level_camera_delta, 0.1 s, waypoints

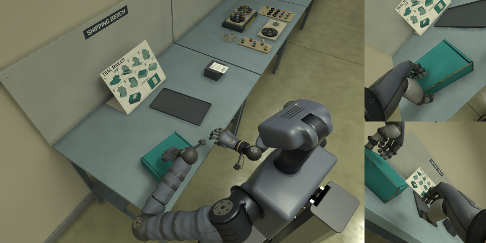R 159 1041 723, -49 71 51, -65 -68 33, 24, tips 15 27 124, 21 66 125, 4 66 125, -13 67 122, -27 69 109. L -40 1036 596, 0 100 0, 69 0 -72, 55, tips 15 -12 124, 21 -83 126, 4 -82 126, -13 -82 122, -27 -84 110. Base. Camera 1152, -1 77 63, 100 1 0

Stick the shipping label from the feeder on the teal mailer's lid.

R500500500500500500501t500499500i500500500m500500500r500500500l500500500 L481486503501500501488t500495500i500506500m500508500r500506500l500505500 B500500500
